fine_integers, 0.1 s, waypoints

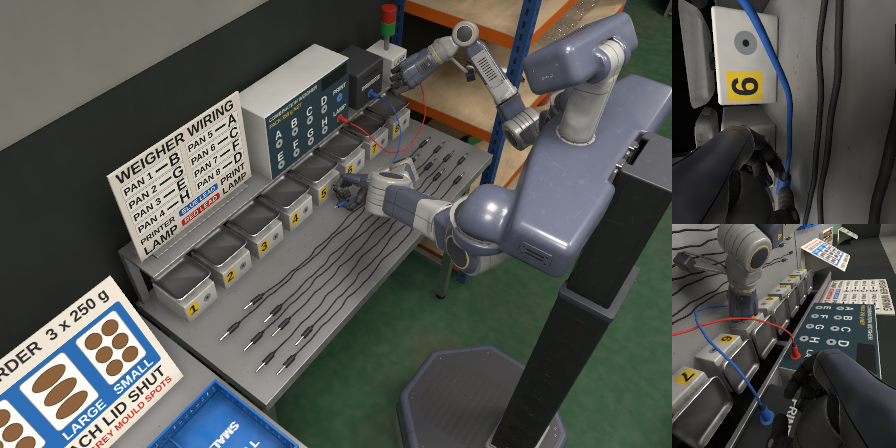R 596 -299 277, 71 -7 -70, 0 100 -10, 9, tips 18 30 106, 18 64 108, 6 43 74, -10 40 66, -21 39 60. L 599 -40 2, 26 66 -71, -93 37 0, 3, tips 17 -34 107, 18 -59 108, 7 -43 74, -10 -40 66, -22 -39 60. Base. Camera -145 917 1236, 42 -53 -74, -79 -62 -1
59551,-29889,27730,-510,23520,-1118,857,1814,3020,10622,1754,6415,10800,646,4340,7413,-1026,3997,6606,-2116,3889,5975,59869,-4003,237,-13646,20171,5657,271,1712,-3352,10665,1809,-5935,10829,667,-4312,7436,-995,-4029,6609,-2162,-3886,5966,0,0,0

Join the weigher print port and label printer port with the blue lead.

59591,-29816,27709,-531,23647,-1094,845,1936,3047,10689,1814,6235,10700,643,4351,7436,-1032,3990,6606,-2154,3886,5971,59425,-4105,2191,-13576,20209,5613,52,1825,-4348,10090,2029,-4968,10244,667,-4312,7136,-995,-4029,6309,-2047,-3907,5628,-1,1,3
